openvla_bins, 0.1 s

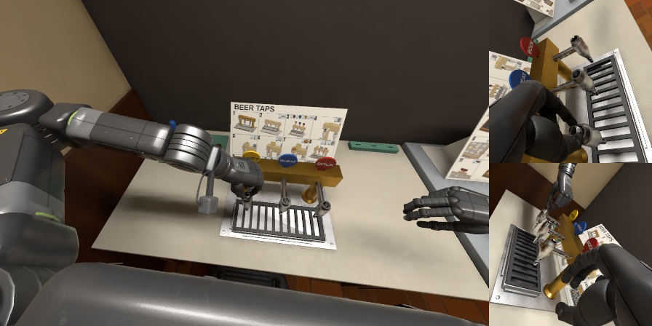R 413 134 390, -36 40 84, -82 -57 -7, 26, tips 15 26 124, 24 67 126, 7 68 126, -10 40 66, -21 39 60. L 8 85 453, 1 60 80, -97 19 -13, 3, tips 16 -34 124, 16 -59 125, 7 -44 67, -10 -41 59, -22 -40 53. Base. Head 7 52. Camera 616, 0 -60 -80

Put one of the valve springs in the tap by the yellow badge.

128 128 128 128 128 128 70 128 128 128 128 128 128 128 128 128 128 128 128 128 128 128 128 129 129 128 128 128 0 128 128 128 128 128 128 128 128 128 128 128 128 128 128 128 128 128 128 128 128
